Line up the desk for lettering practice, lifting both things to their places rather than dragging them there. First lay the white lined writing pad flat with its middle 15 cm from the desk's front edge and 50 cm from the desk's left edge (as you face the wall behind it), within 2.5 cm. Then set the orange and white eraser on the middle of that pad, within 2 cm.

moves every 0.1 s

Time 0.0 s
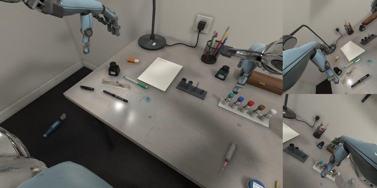C551 R578575328500600500555500584108t516523626i525655627m507655627r489656622l472656603e609547243 L469558352500600500445500416108t516477626i525345627m507345627r489344622l472344603e389546288

hold
hold
R500501500e499498498 L500501500e499497498
Re498496496 Le498493496
Re497493495 Le497490495
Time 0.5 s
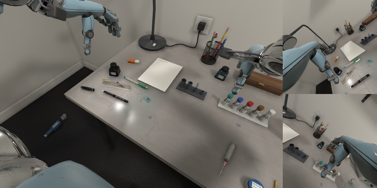C551 R578576329500600500555500584108t516523626i525655627m507655627r489656622l472656603e609547243 L470559353500600500445500416108t516477626i525345627m507345627r489344622l472344603e389545288

Re497492494 Le497488494
R500501500e496491493 Le496486493
Re496490493 Le496485493
R500500499e496490493 Le497486494
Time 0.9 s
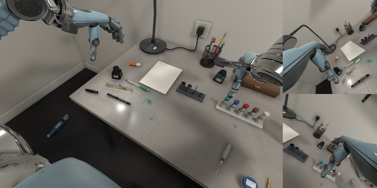C551 R580585332500600500555500584108t516523626i525655627m507655627r489656622l472656603e609551243 L472568356500600500445500416108t516477626i525345627m507345627r489344622l472344603e389548288

Re496490493 Le497487495
Re496491494 L500499499e498488495
R500499500e497493496 Le498490496
Re498495498 L500499500
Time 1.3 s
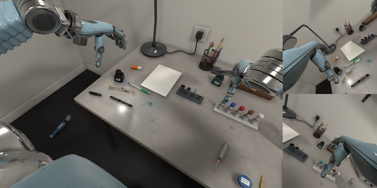C551 R582592334500600500555500584108t516523626i525655627m507655627r489656622l472656603e609555243 L473575358500600500445500416108t516477626i525345627m507345627r489344622l472344603e390550289

hold
R500499499
L500499499
hold
hold
